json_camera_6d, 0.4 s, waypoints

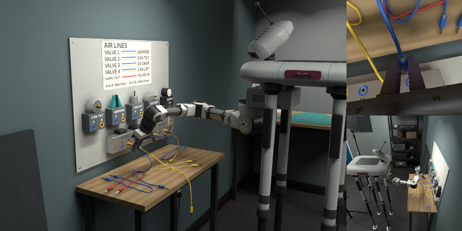R -193 168 1749, -43 79 42, -52 17 -84, 14. Base. Camera 1491, 0 -98 -19
{"arm": {"position": [-0.193, 0.168, 1.749], "rotation": [0.738, 0.584, -0.337, -0.516, 0.167, -0.840], "gripper": 0.014}, "base": [0.000, 0.000, 0.000]}

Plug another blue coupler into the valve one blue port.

{"arm": {"position": [-0.206, 0.163, 1.759], "rotation": [0.748, 0.579, -0.323, -0.502, 0.177, -0.846], "gripper": 0.000}, "base": [0.000, 0.000, 0.000]}
